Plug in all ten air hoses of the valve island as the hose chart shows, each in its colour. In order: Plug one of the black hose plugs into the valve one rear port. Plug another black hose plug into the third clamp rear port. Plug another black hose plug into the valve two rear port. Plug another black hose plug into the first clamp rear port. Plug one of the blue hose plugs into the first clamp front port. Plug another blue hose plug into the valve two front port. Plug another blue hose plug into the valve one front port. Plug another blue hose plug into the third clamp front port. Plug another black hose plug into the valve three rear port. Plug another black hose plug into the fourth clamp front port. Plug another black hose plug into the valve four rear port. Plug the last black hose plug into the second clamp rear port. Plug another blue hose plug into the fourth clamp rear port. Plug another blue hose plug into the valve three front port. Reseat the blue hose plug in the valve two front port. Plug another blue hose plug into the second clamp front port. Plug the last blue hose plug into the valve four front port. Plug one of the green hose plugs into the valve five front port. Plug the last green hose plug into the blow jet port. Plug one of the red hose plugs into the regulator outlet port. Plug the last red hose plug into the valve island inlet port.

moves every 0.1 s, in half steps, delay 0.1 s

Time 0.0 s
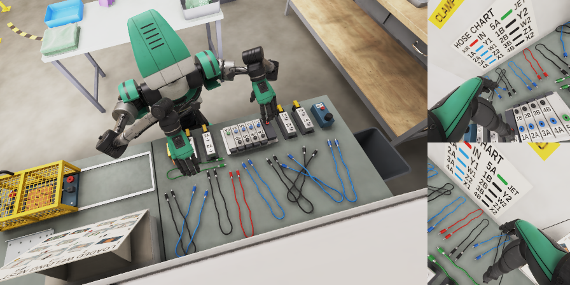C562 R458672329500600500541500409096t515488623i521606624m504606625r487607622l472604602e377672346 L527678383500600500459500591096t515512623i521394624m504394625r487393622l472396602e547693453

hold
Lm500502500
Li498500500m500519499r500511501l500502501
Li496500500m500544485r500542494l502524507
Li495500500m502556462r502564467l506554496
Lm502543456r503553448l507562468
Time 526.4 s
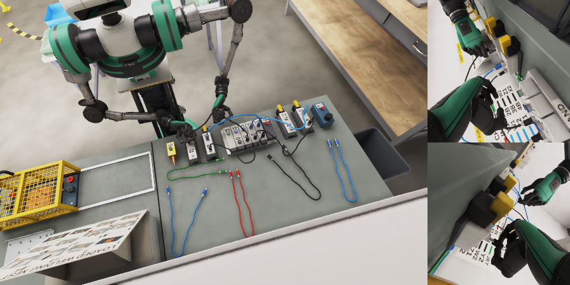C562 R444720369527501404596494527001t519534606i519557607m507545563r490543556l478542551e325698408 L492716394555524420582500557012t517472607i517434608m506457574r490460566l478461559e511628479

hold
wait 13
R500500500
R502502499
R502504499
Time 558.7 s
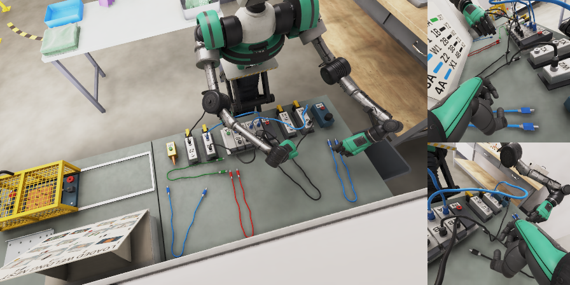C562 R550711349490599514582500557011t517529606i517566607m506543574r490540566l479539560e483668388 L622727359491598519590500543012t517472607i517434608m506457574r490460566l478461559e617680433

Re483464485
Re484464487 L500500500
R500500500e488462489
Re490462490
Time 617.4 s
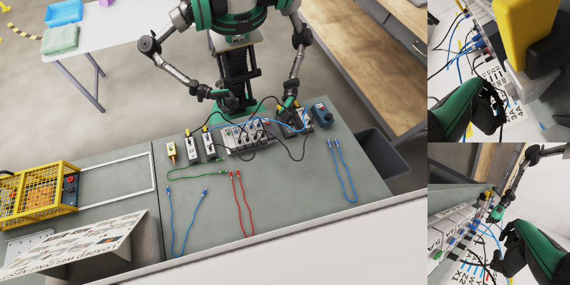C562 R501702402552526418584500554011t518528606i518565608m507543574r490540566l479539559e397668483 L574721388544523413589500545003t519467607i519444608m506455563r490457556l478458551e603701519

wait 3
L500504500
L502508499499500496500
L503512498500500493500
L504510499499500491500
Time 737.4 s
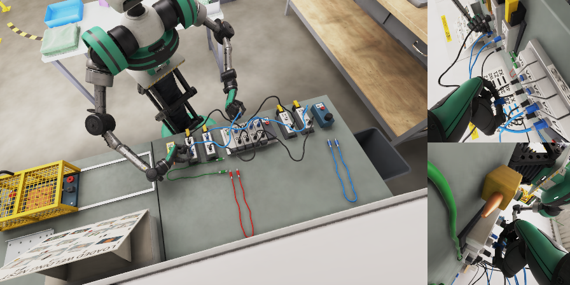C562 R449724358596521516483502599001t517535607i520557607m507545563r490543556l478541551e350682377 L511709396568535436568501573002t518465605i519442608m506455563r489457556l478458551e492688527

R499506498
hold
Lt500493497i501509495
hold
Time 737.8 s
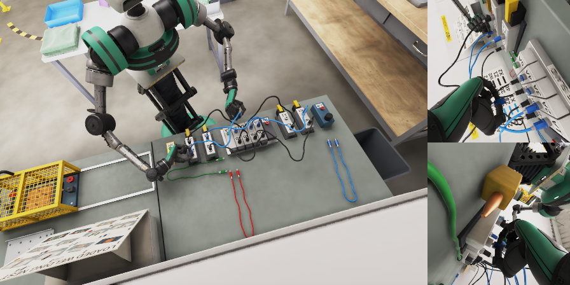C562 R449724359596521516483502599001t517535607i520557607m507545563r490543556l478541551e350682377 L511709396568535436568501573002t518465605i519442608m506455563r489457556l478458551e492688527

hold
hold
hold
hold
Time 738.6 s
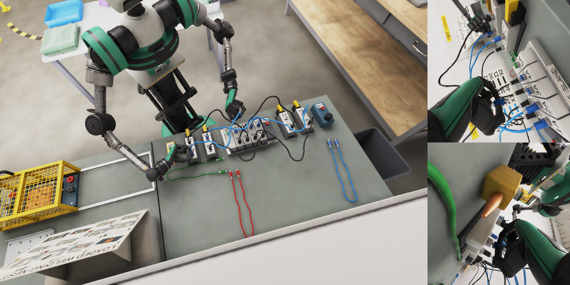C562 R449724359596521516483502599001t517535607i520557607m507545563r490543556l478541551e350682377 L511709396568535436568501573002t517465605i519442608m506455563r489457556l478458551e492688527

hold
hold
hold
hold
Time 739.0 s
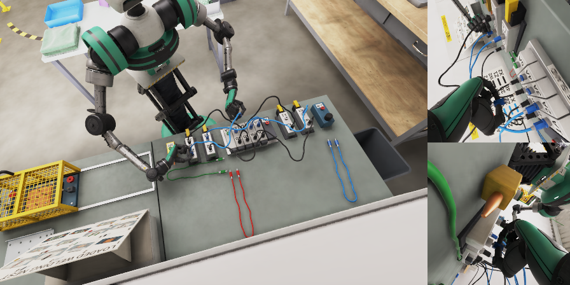C562 R449724359596521516483502599001t517535607i520557607m507545563r490543556l478541551e350682377 L511709396568535436568501573002t517465605i519442608m506455563r489457556l478458551e492688527

hold
Rt506516490
hold
hold
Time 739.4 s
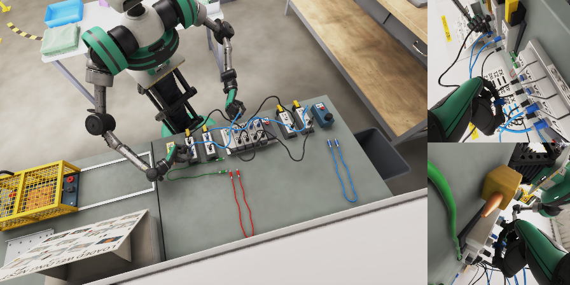C562 R449724358596521516483502599001t517535607i520557607m507545563r490543556l478541551e350682377 L511709396568535436568501573002t517465605i519442608m506455563r489457556l478458551e492688527

R496512498
R495516496
R495518496
R495518496
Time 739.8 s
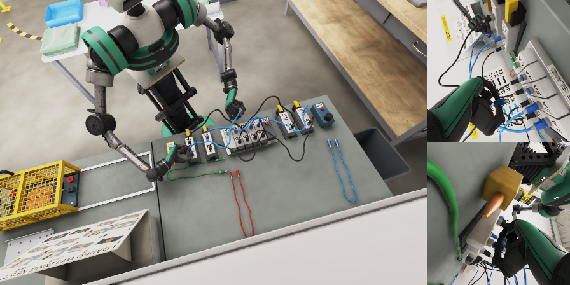C562 R448725358596521516483502599001t518535607i520557608m507545563r490543556l478541551e351682377 L511708396568534436568501573002t517465605i519442608m506455563r489457556l478458551e492688527

R496516498
R496516498
R496518498
R496520498
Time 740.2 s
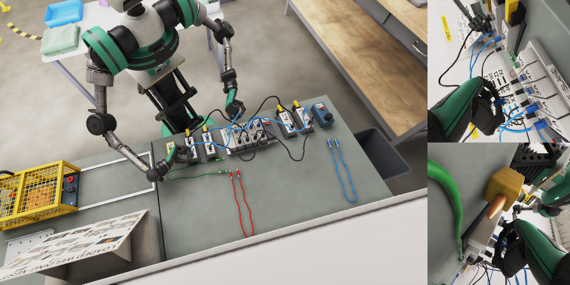C562 R448726358596521516483502599001t517535606i520557608m507545563r490543556l478541551e351682377 L511708396568534436568501573002t517465605i519442608m506455563r489457556l478458551e492688527

R496520498
R496520498
R496520498t502515490
hold
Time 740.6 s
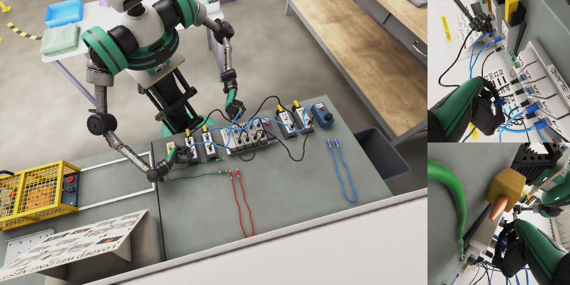C562 R448727358596521516483502599001t517535606i520557608m507545563r490543556l478541551e352682378 L511708396568534436568501573002t517465605i519442608m506455563r489457556l478458551e492688527

R496518498
hold
hold
hold
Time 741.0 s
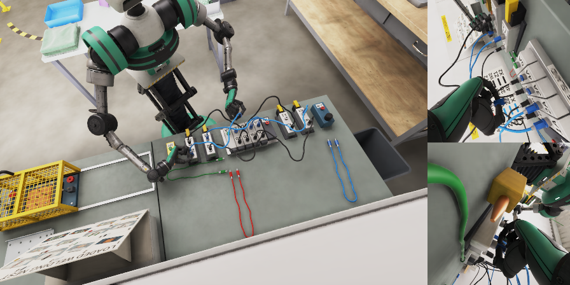C562 R448727358596521516483502599001t515535606i520557608m507545563r490543556l478541551e352682378 L511708396568534436568501573002t517465605i519442608m506455563r489457556l478458551e492688527

hold
hold
R496514498 Lt503493497
R496510498
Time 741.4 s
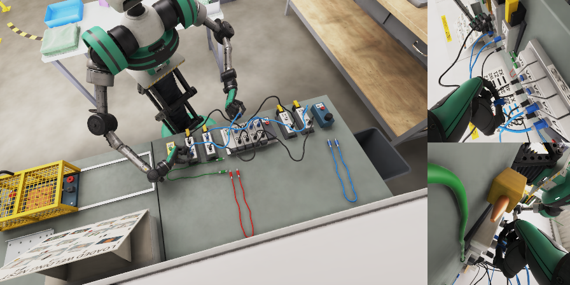C562 R448727358596521516483501599001t515535606i520557608m507545563r490543556l478541551e352682378 L511708396568534436568501573002t517465605i519442608m506455563r489457556l478458551e492688527

R496504498
R496498498
R496492498
R496488498
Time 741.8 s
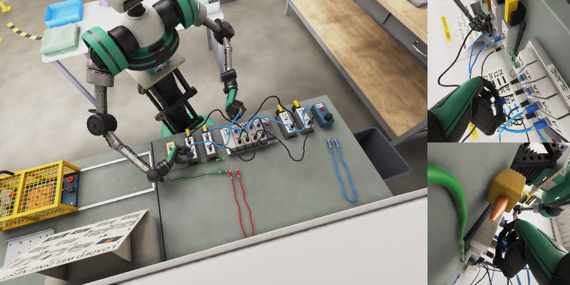C562 R448727358596522516483501599001t516535606i520557608m507545563r490543556l478541551e351682377 L512709396568535436568501573002t518466606i519442608m506455563r489457556l478458551e492688527

R496484498
R496488498
R494492499
R494496499
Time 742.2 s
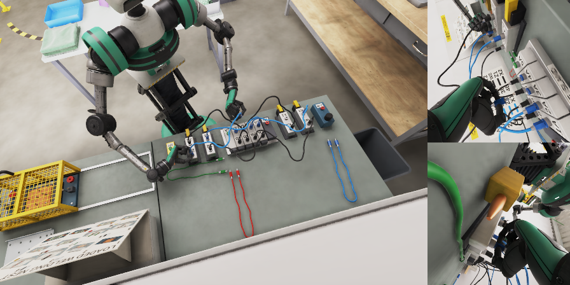C562 R449726358596522516483501599001t518534606i520557609m507545563r490543556l478541551e351682377 L512709396568535436568501573002t518466606i519442608m506455563r489457556l478458551e492688527

hold
hold
hold
hold
hold
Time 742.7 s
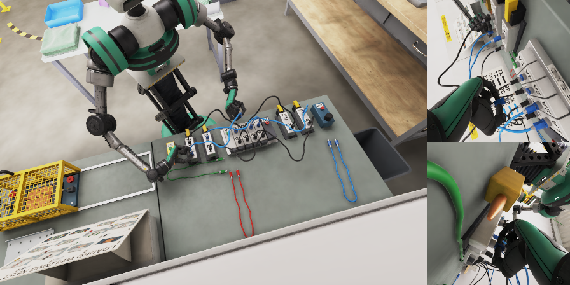C562 R448726358596522516483501599001t518534606i520557609m507545563r490543556l478541551e351682377 L512709396568535436568501573002t518466606i519442608m506455563r489457556l478458551e492688527

hold
hold
hold
hold
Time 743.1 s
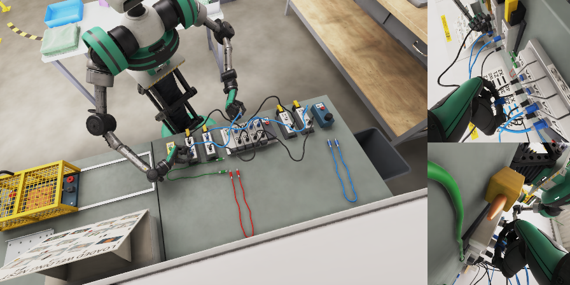C562 R448726358596522516483501599001t518534606i520557609m507545563r490543556l478541551e351682377 L512709396568535436568501573002t518466606i519442608m506455563r489457556l478458551e492688527

hold
Rt501515491i502485488 Lt500493498
hold
hold
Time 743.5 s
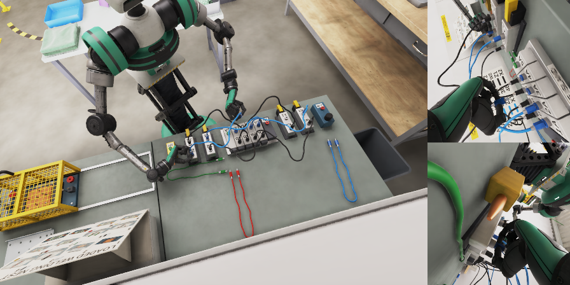C562 R448726358596522516483501599001t517534606i519557609m507545563r490543556l478541551e351682377 L512709396568535436568501573002t518466606i519442608m506455563r489457556l478458551e492688527

hold
hold
hold
hold
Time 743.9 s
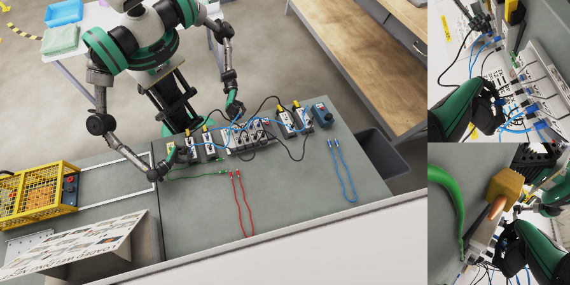C562 R448726358596522516483502599001t517534606i518557608m507545563r490543556l478541551e351682377 L512709395568535436568501573003t517466606i519443608m506455563r489457556l478458551e492688527

hold
Rt500515491
hold
Lt502492496
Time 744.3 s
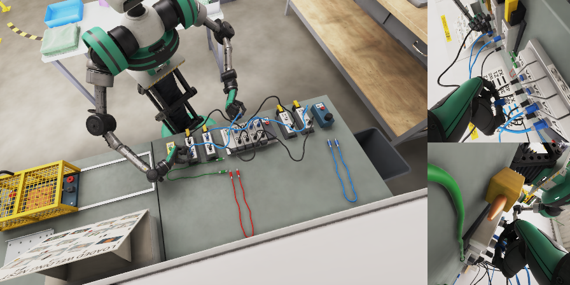C562 R448726358596522516483502599001t517534606i518557608m507545563r490543556l478541551e351682377 L512709396568535436568501573003t517466607i520443608m506455563r489457556l478458551e492688527

hold
hold
hold
hold
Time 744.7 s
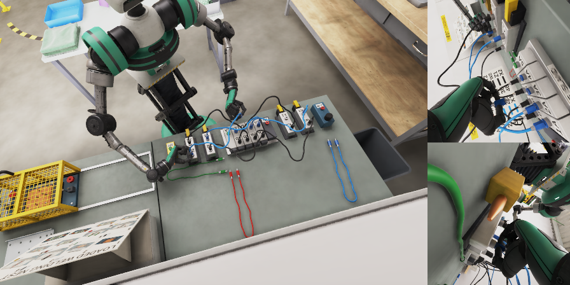C562 R448726358596522516483502599001t517534606i518557608m507545563r490543556l478541551e351682377 L512709396568535436568501573003t517466606i520443608m506455563r489457556l478458551e492688527

hold
hold
R497496499t499510495i502489493
Rt500502499i501497499
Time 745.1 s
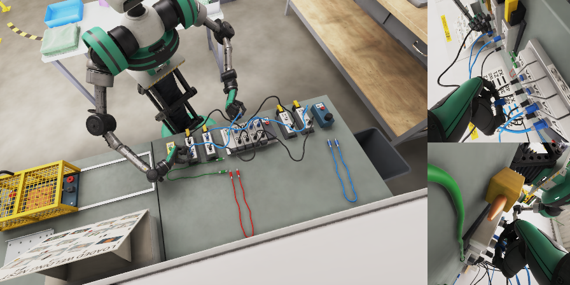C562 R448726358596522516483502599001t517534606i518557608m507545563r490543556l478541551e351682377 L512709396568535436568501573003t517466606i520443608m506455563r489457556l478458551e492688527

Rt500499500i500501500
R496496501t500498500i500502500
R484492499t500497500i500503499
R473488497t500497501i500503500
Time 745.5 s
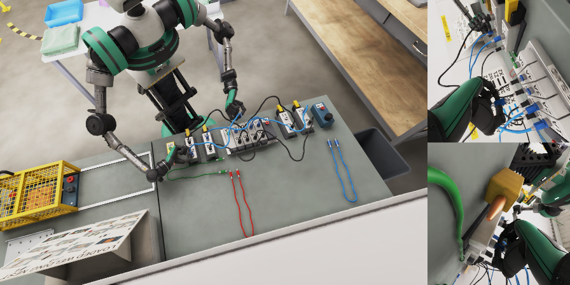C562 R448726358596522516483502599004t517532607i518559609m507545563r490543556l478541551e350682377 L511709396568535436568501573003t517466606i520443608m506455563r489457556l478458551e492688527

R467482494t500495500i499507500m500499503r500499502l500499502
R471476496t500497500i499506500m500500506r500497503l501497503
R473472497i499504499m500498507r500498506l500498505
R481470496m500500506r500499503l500499503
